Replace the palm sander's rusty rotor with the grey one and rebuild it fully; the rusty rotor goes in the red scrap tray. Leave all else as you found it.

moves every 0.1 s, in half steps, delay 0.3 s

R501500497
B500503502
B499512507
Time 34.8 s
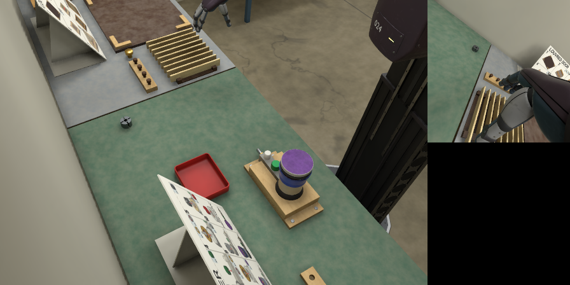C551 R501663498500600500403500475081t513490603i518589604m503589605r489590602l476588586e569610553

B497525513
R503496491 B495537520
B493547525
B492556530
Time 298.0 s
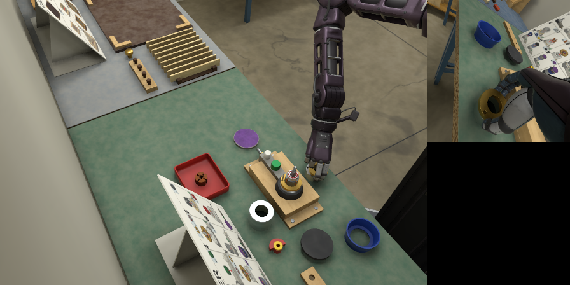C551 R573706394500600500481500402048t512510605i520571606m505570605r492534551l482533545e582623470

Rr500501498l500501499
R499496498
hold
hold
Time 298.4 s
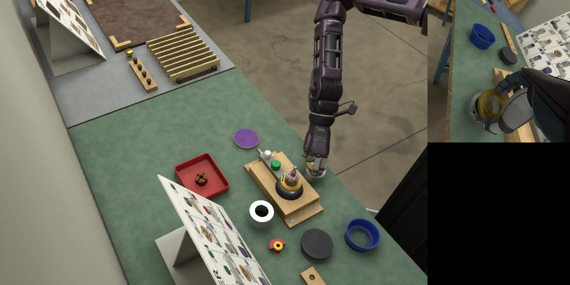C551 R570701395500600500481500402048t512510605i520571606m505570605r492534549l482534544e583620471

R505510496502504499500
R507518496502510499500
R508522493500512500500
R506518494498510501500
R505514496
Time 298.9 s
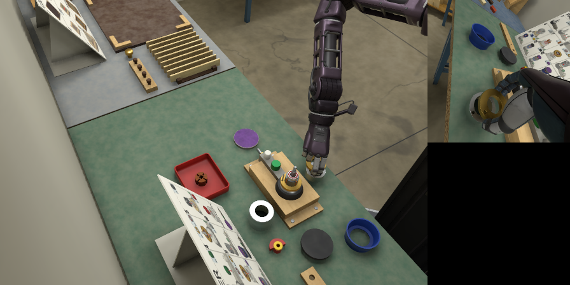C551 R570702395500600500481500402048t512510605i520571606m505570605r492535548l482535543e582620471

R504512499500502500500
hold
hold
hold
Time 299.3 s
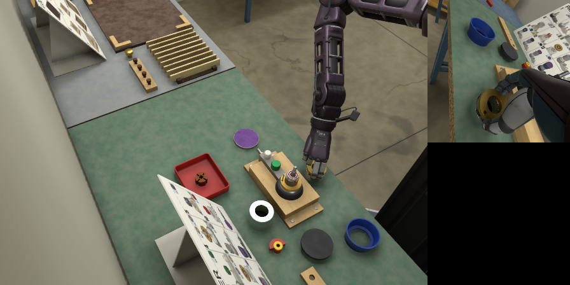C551 R571705394500600500474500403048t512510605i520571606m505570605r492535548l482535543e582623471

R501502497
R501504497t501509499i500495499m500495499r500501499
Rt500503500i500498500m500498500r500501500
Rt500499500i500501500m500501500r500499500
Rt500497500i500504500m500504500r500499500
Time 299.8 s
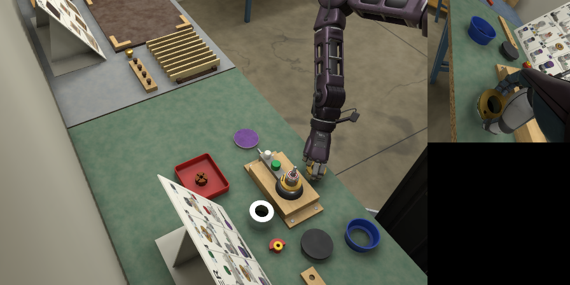C551 R571706394500600500474500403048t512510605i520571606m505570605r492535548l482535543e582624470

Rt500495500i500505500m500505500
Rt500492500i500508500m500507500r500499503l500500501
Rt500494500i500504500l500498504
Rr500501505l500499503
R501500497500498500500t500496500i500502500m500504500r500500505
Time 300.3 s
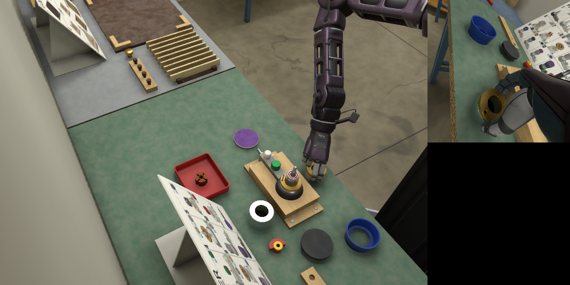C551 R571707394500600500474500403057t512505605i520575605m505574605r492534547l482535543e582624470

R503502497500488500500m500503500l501499503
R503506497502474499500i500502500
R501506497500466500500r500500501
R501506496500464500500l500500501
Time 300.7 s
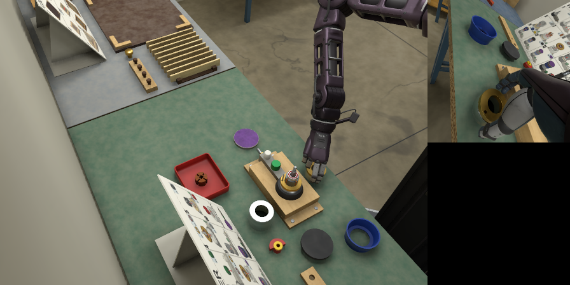C551 R572707394500600500475500403068t512499605i520579606m505580605r492534554l482534546e582624470

R501506496500464500500l500500501
R501506497502468499500
R501504497500478500500
Re493496492
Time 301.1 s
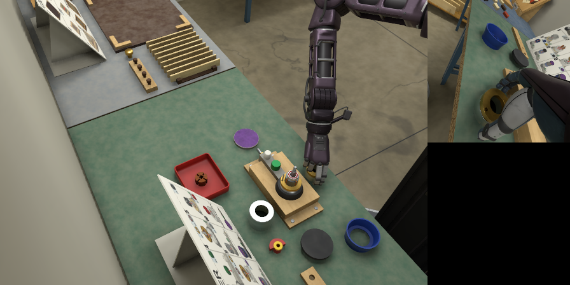C551 R572708394500600500496500400071t512497605i520580606m505581605r492534555l482532549e578621467

hold
hold
hold
R503498495
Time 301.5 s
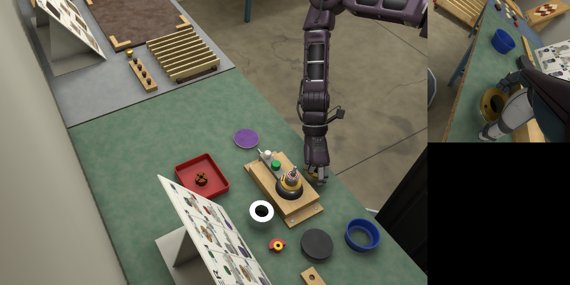C551 R572709394500600500509500400071t512497605i520580606m505581605r492534555l482532550e573617461

R503498495501502502500
Rt500504500i500496500m500495500
hold
Rt500504500i500496500m500495500
